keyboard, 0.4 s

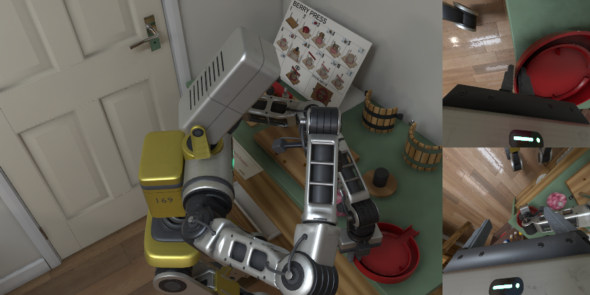R 139 827 643, 0 100 0, 1 0 100, 110. L 267 1179 675, 0 100 0, 99 0 16, 12. Base. Camera 1198, -7 72 69, 100 9 0

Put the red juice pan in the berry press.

L> j1 x9
